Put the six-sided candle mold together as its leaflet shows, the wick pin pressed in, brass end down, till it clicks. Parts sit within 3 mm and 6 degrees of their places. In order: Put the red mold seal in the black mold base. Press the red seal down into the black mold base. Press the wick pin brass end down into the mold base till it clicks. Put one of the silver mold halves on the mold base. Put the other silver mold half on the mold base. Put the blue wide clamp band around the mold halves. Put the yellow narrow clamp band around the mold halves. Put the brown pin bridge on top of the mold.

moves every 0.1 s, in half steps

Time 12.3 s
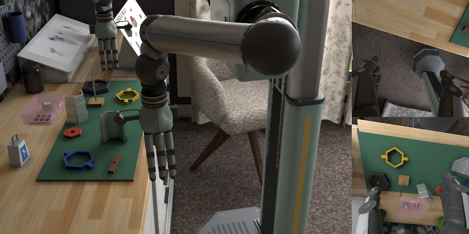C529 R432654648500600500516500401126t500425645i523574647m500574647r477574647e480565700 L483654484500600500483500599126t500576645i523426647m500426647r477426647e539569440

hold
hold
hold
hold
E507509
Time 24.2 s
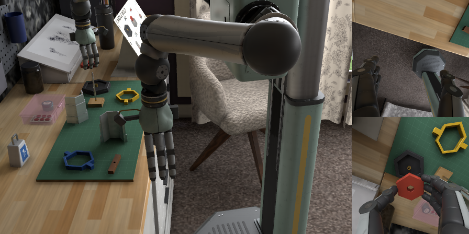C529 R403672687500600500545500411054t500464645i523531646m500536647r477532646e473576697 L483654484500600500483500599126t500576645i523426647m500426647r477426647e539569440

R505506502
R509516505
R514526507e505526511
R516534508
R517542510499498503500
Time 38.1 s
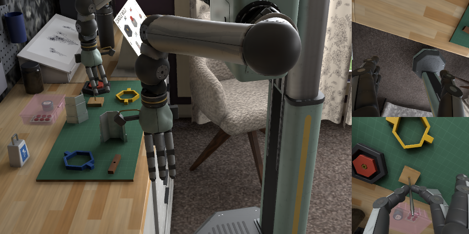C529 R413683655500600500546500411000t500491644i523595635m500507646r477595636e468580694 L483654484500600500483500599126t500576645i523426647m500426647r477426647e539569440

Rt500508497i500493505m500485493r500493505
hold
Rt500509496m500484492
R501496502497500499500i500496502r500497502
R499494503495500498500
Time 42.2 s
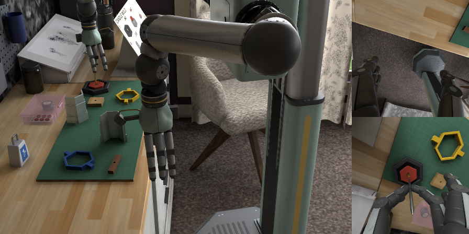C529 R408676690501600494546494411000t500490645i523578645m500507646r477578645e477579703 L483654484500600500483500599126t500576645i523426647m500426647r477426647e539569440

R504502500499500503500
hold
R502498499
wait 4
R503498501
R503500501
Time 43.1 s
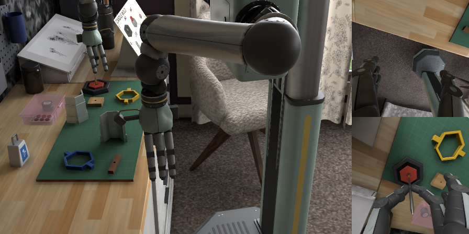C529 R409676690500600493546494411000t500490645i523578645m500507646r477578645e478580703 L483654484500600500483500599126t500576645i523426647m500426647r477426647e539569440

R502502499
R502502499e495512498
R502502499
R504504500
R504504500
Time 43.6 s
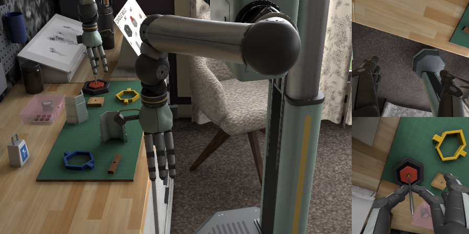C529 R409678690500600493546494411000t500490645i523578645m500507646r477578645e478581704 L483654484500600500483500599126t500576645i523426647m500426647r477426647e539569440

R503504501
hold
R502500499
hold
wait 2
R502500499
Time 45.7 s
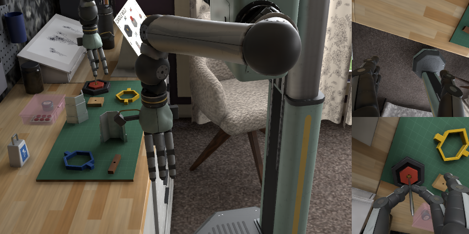C529 R408680690500600493546494411000t500490645i523578645m500507646r477578645e477582703 L483654484500600500483500599126t500576645i523426647m500426647r477426647e539569440

R503504501t500516492m500477487
R504504500t500517491m500474485
R504506500t500519490m500471482
Rt500521489m500468480
R502504499
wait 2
Rt500526484m500461472
Rt500528482m500459469
R502506499
hold
R502506499
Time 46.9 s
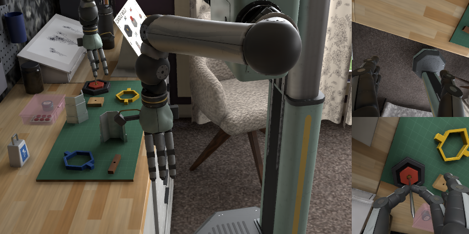C529 R408680690500600493546494411000t500492643i523578645m500507646r477578645e477583703 L483654484500600500483500599126t500576645i523426647m500426647r477426647e539569440

R502508499
hold
R496508495
Rt500523485
hold
hold
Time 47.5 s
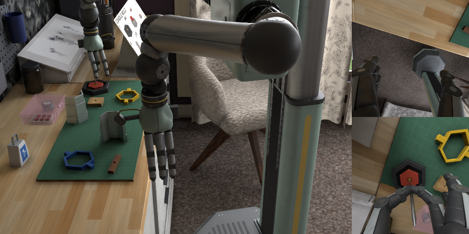C529 R409682691501600493546494411000t500494642i523578645m500504645r477578645e477583703 L483654484500600500483500599126t500576645i523426647m500426647r477426647e539569440

Rt500521488i500502499m500466474r500502499
Rt500509495i500512494m500481488r500512494
Rt500494502i500514492m500503499r500515492
Rt500489503i500521486m500511501r500519488
Rt500489503r500515489
Rt500490502m500511502
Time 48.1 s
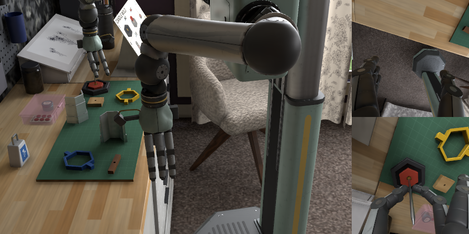C529 R408682690500600493546494411010t500485644i523600632m500513646r477599632e477583703 L483654484500600500483500599126t500576645i523426647m500426647r477426647e539569440

Rt500495501i500504496m500505501r500506495
Rt500498500i500502498m500501500
hold
R499494498499500498500m500499500
R498494496501500497500i500504496
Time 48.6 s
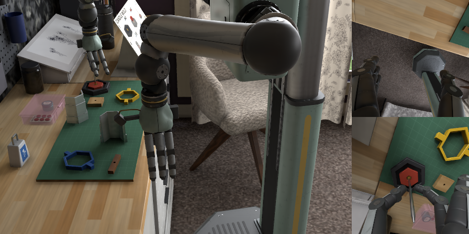C529 R408681690501600493546493411015t500482645i523600632m500516646r477603629e477583703 L483653484500600500483500599126t500576645i523426647m500426647r477426647e539569440

R498494496
R499494498501500497500
R499494498i500502498
hold
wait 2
R503496501t500501500i500503497m500499500
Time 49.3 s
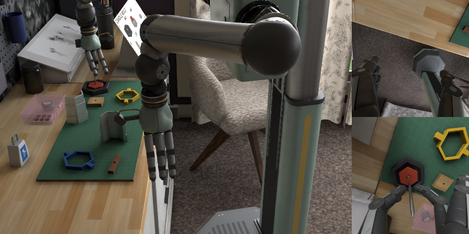C529 R407681689503600494546493411015t500482645i523599632m500515646r477603629e475583701 L483654484500600500483500599126t500576645i523426647m500426647r477426647e539569440

Rt500505500m500495500
hold
Rm500495500
Rt500505500m500495500
Rt500505500m500495500
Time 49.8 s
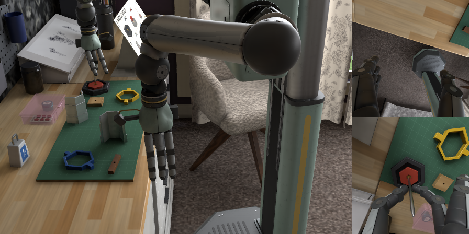C529 R407681690503600494546493411004t500488645i523599633m500510647r477603629e475582701 L483654484500600500483500599126t500576645i523426647m500426647r477426647e539569440

Rm500495500
Rt500502499m500496498r500500501
Rt500505497i500501499m500490495r500496504
Rt500509495i500498502m500484491r500494505
Rt500510495i500495504r500492506
Rt500510496i500494504m500484493r500493505
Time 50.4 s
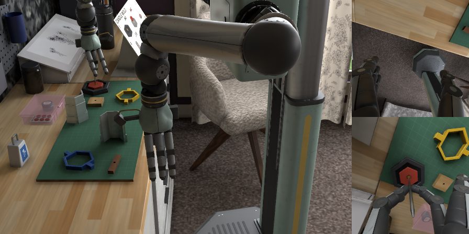C529 R407681690503600494546493411001t500489644i523596635m500508646r477597634e475583701 L483654484500600500483500599126t500576645i523426647m500426647r477426647e539569440

R502496499i500494504r500494505
R502494499i500495504r500493504
Ri500493504r500493504
R502494499r500494504
Ri500496502r500493504
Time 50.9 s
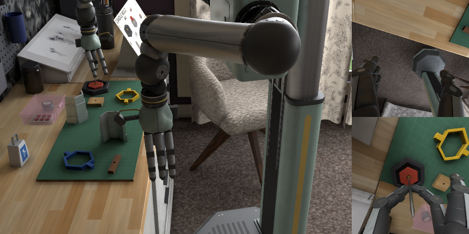C529 R407680690503600494546493411001t500489645i523586641m500508647r477588640e475582701 L483654484500600500483500599126t500576645i523426647m500426647r477426647e539569440

Ri500496502r500493504
Ri500495502r500495503
Rr500496502
Ri500496502
Rt500508497m500488495r500499500
Rt500503499i500501500m500496498r500501499
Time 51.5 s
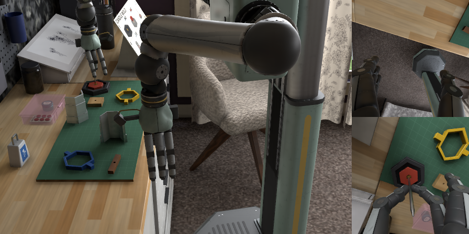C529 R407680690503600494546493411001t500489645i523579645m500508647r477580644e475582701 L483654484500600500483500599126t500576645i523426647m500426647r477426647e539569440

R502496499t500499500i500502499m500501500r500502499
hold
Rt500499500
Rt500499499m500500499
Rt500497499m500503499
Rt500493499i500507496m500508499r500507496
Rt500494500i500513492m500507500r500513492
Rt500497500i500513492m500504500r500513491
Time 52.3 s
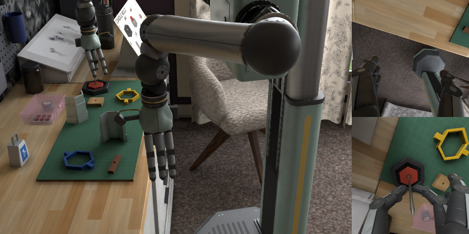C529 R407680690502600494546493411014t500483644i523587641m500515646r477587641e475582701 L483654484500600500483500599126t500576645i523426647m500426647r477426647e539569440

R502496499i500512491r500513491
R502484499i500510493r500510493
R503466501i500508494
R504446500r500503497
R504432498r500502498
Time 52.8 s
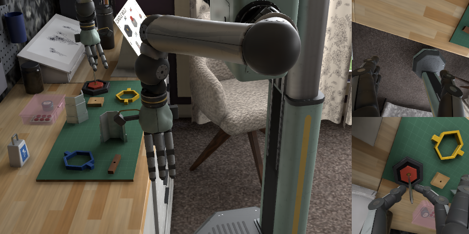C529 R407674690502600494546493411016t500482644i523602630m500516646r477600631e476580702 L483654484500600500483500599126t500576645i523426647m500426647r477426647e539569440

R503424497r500503497
R503424492500498500500
R503442471497494503500
R503462445494490507500
R502484432491488510500e509492505
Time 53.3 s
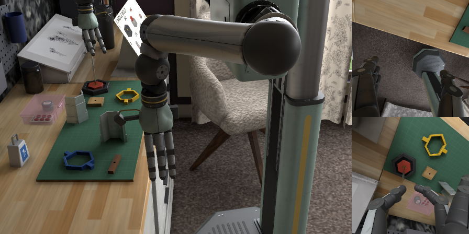C529 R408657683500600491550493414016t500482644i523602629m500516646r477600632e479574703 L483654484500600500483500599126t500576645i523426647m500426647r477426647e539569440

R501496424489488511500
R502502421489488511500
R502504421489488511500
R503504423489486511500
R504502420488486512500
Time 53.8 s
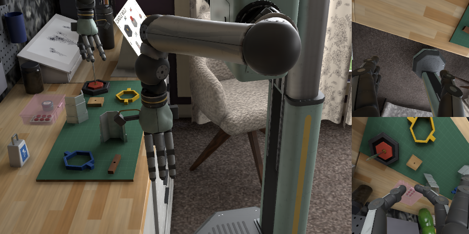C529 R407658662491598482561491421016t500482644i523602629m500516646r477600632e480575704 L483654484500600500483500599126t500576645i523426647m500426647r477426647e539569440

R503502423488488512500
R501502424488486514500e494504496
R501502424490486513500e491502493
R501502424489486511500e488506492
R501504424488488512500e487506490
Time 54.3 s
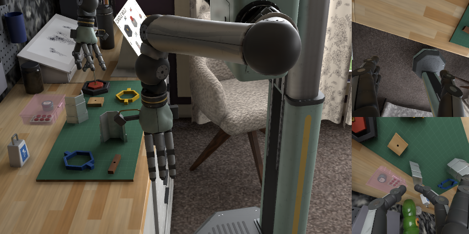C529 R407659640484594471571491430016t500482644i523602629m500516646r477600632e479577704 L483654484500600500483500599126t500576645i523426647m500426647r477426647e539569440

R502508426488488512500
R504520436491488510500
R503536451492492508500
R502544473496496506500
R501546491
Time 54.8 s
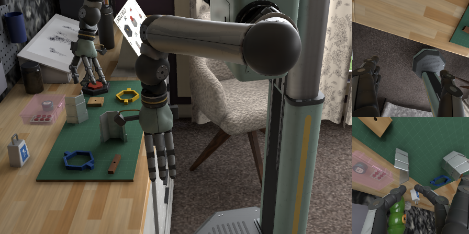C529 R407666625479590463577492437016t500482644i523602629m500516646r477600632e475581701 L483654484500600500483500599126t500576645i523426647m500426647r477426647e539569440

R502538499
R503526501498500501500
R503512501
hold
hold
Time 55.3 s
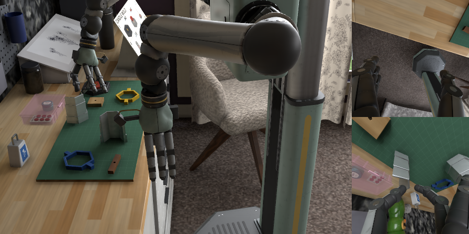C529 R407673625479590462578492438016t500482644i523602629m500516646r477600632e474584701 L483654484500600500483500599126t500576645i523426647m500426647r477426647e539569440

hold
R500502500
R500508500
R500514500502500499500
R501518502
R503518501
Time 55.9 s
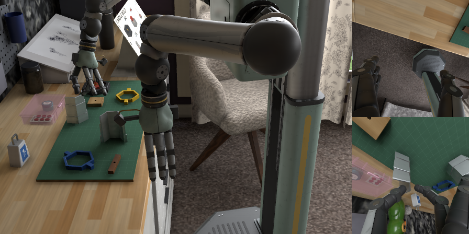C529 R406676625479590463578492437016t500482644i523602629m500516646r477600632e473585700 L483654484500600500483500599126t500576645i523426647m500426647r477426647e539569440

R503516501
R503510501
R502506499
hold
R501500502
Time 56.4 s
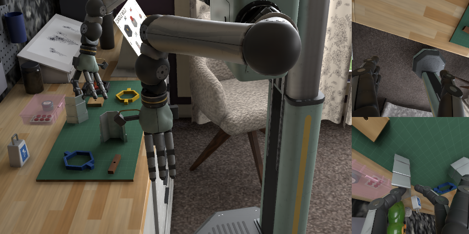C529 R407679624479590463578492438016t500482644i523602629m500516646r477600632e473586700 L483654484500600500483500599126t500576645i523426647m500426647r477426647e539569440

hold
hold
R504500500
Rm500499500r500503498
Rt500504500m500496500
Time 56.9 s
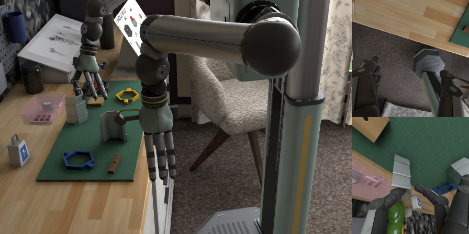C529 R407679625479590463578492437016t500482644i523602629m500516646r477601631e473586700 L483654484500600500483500599126t500576645i523426647m500426647r477426647e539569440

R502498499498500501500
Rm500496500
Rt500504500m500496500
Rt500504500m500496500
Rm500496500
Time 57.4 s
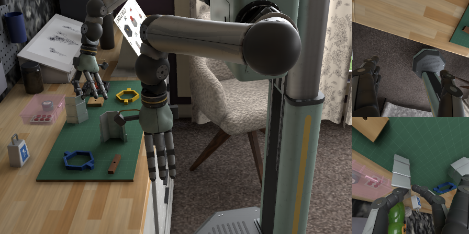C529 R407679625479590462578492438004t500488644i523602629m500510646r477602629e473586700 L483654484500600500483500599126t500576645i523426647m500426647r477426647e539569440

Rt500504500m500495500
Rt500504500m500495500
Rt500501500m500499500
Rt500507497i500499501m500488494r500497502
Rt500514492i500496504m500477486r500494505
Rt500519489i500492506m500471481r500494505
Ri500492506m500473483r500494505
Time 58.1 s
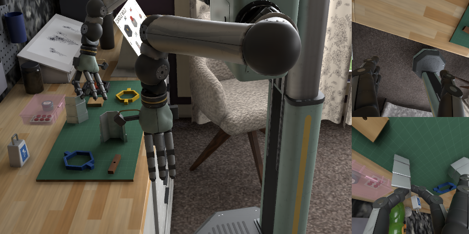C529 R407679625479590462578492438000t500490644i523600631m500506646r477599632e473586700 L483654484500600500483500599126t500576645i523426647m500426647r477426647e539569440

Rt500519490i500494505m500472483r500494505
Ri500493504r500493505
Ri500493504r500493504
R503496501i500493504r500493504
R503486501i500493504r500493504
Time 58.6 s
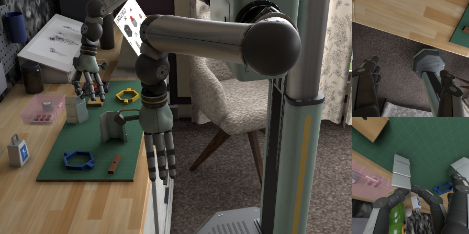C529 R407679625479590462578492438000t500491644i523588640m500506646r477588640e473586700 L483654484500600500483500599126t500576645i523426647m500426647r477426647e539569440

R503474501i500493504r500493504e502484499
R502460499i500493504r500493504
R502452504i500494503r500494503
R507456521500504500500
R511468537500508500500
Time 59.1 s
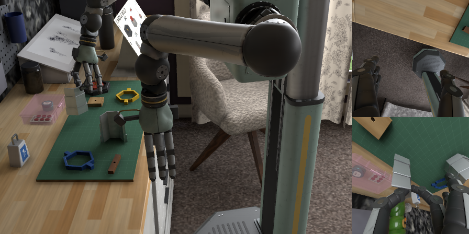C529 R407670626478590462577492437000t500491644i523579645m500506646r477579644e476583702 L483654484500600500483500599126t500576645i523426647m500426647r477426647e539570440

R514482548500510500500
R513492553500512500500
R514498555500512500500
R515498552500510500500
R515498552500510500500
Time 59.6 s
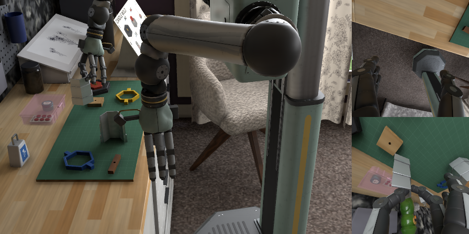C529 R410668640475590464570492429000t500491644i523578645m500506646r477579645e486585710 L483654484500600500483500599126t500576645i523426647m500426647r477426647e539570440

R516500554500512500500e532506519
R516500554500512500500e534502520
R515500552500510500500
R516500554502510499500
R514498555502512499500
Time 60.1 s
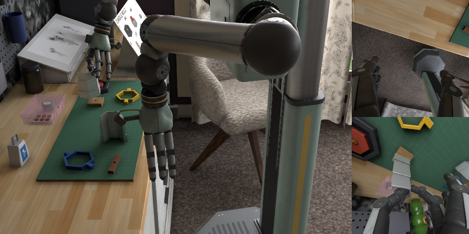C529 R414669655472590467562491422000t500491644i523578645m500506646r477579645e497587717 L483654484500600500483500599126t500576645i523426647m500426647r477426647e539569440

R516498554500512500500
R515498552501510502500
R514498548501510502500
R512498545500510500500
R512498540500510500500
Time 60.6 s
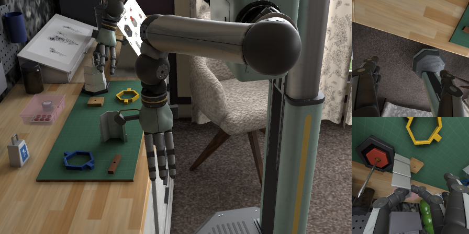C529 R417669669468590470554491416000t500491644i523578645m500506646r477579645e507591721 L483654484500600500483500599126t500576645i523426647m500426647r477426647e539569440

R510498535500508500500
R508496525500506500500
R508498518
R506498510
hold
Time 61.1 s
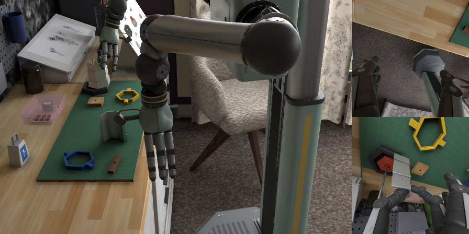C529 R419669676467590472550491414000t500491644i523578645m500506646r477579645e511593722 L483654484500600500483500599126t500576645i523426647m500426647r477426647e539569440

hold
hold
R499498503501502502500
R497498508
R496498512501500502500
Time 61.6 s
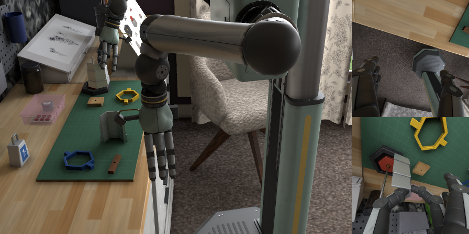C529 R419670677467590472549492414000t500491644i523578645m500506646r477579645e511593722 L483654484500600500483500599126t500576645i523426647m500426647r477426647e539569440

R494498516
R492498518500500504500
R491500519
R492502516
R493502514501500502500
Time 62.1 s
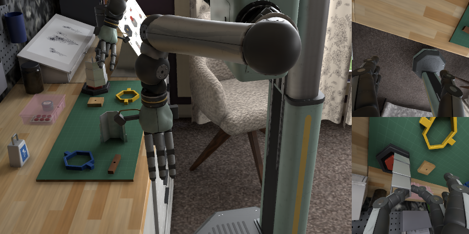C529 R416670682465589472550492414000t500491644i523578645m500506646r477579645e511593723 L483654484500600500483500599126t500576645i523426647m500426647r477426647e539569440

R494504511
R494506507
R496504502501500502500
R498502501
hold
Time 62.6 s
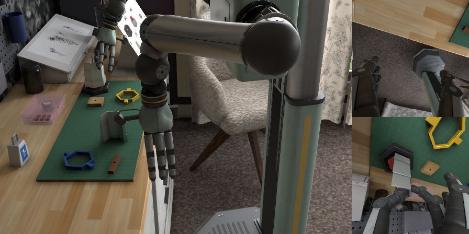C529 R414672684464589472550493414000t500491644i523578645m500506646r477579645e511593722 L483654484500600500483500599126t500576645i523426647m500426647r477426647e539569440

R502498499
hold
hold
R502498499498500501500
hold
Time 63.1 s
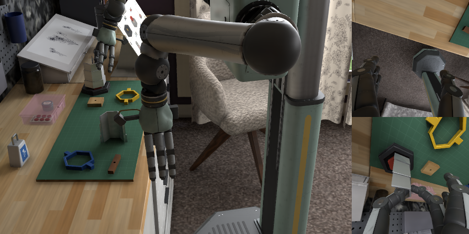C529 R414673684464589472550493414000t500491644i523578645m500506646r477579645e511593722 L483654484500600500483500599126t500576645i523426647m500426647r477426647e539569440

R504500500
R504502500
R503504501
R502502499
R502502499
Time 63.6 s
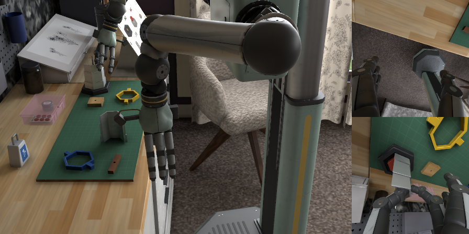C529 R414674684464589472550493414000t500491644i523578645m500506646r477579645e511593722 L483654484500600500483500599126t500576645i523426647m500426647r477426647e539569440

hold
R502500499
hold
hold
hold
R502498499
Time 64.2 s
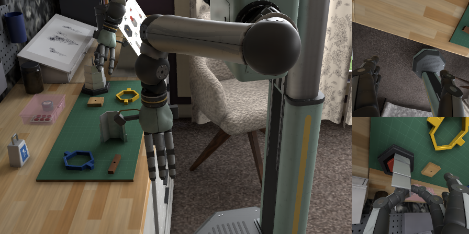C529 R414675684464589472550493414000t500491644i523578645m500506646r477579645e510593722 L483654484500600500483500599126t500576645i523426647m500426647r477426647e539569440

R502500499
R502502499
hold
R502500499
hold
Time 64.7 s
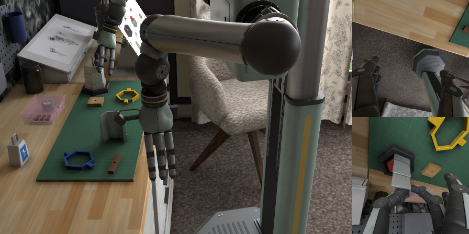C529 R414676684464589472550493414000t500491644i523578645m500506646r477579645e510593722 L483654484500600500483500599126t500576645i523426647m500426647r477426647e539569440

R504498498
R504498498
hold
R502498499
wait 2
R502500499t500510496m500485493
Rt500501500m500499500
R502498499t500499500m500501500
hold
Rt500499499m500500499
Rm500500499
Rt500496500m500503500
